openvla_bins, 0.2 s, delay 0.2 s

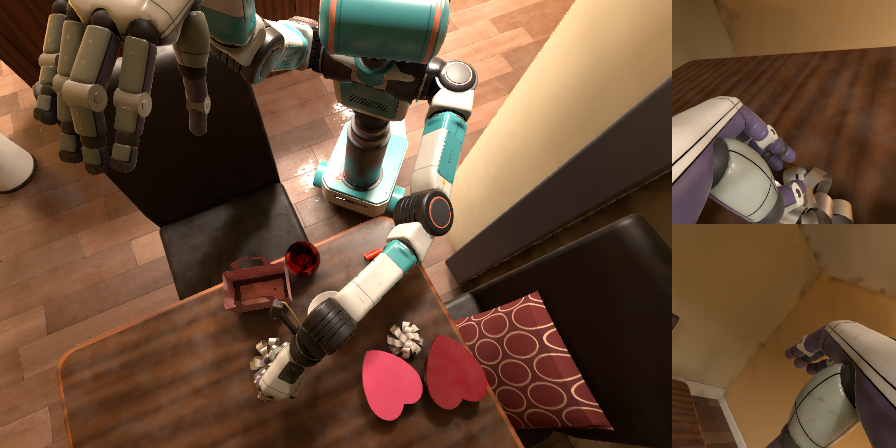R -138 -70 278, -16 86 48, -14 46 -88, 93, tips 15 -10 122, 21 103 119, 4 105 123, -13 105 119, -28 101 98. L -145 296 713, -42 23 88, 39 -83 41, 20, tips 16 -32 121, 21 -66 123, 4 -67 123, -12 -66 119, -28 -66 108. Camera 839, 3 -36 -93

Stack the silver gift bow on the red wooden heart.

128 128 128 128 128 128 255 128 128 128 128 128 128 128 128 128 128 128 128 128 128 128 127 129 132 128 130 128 187 127 138 127 128 123 128 128 122 128 128 122 128 128 122 127
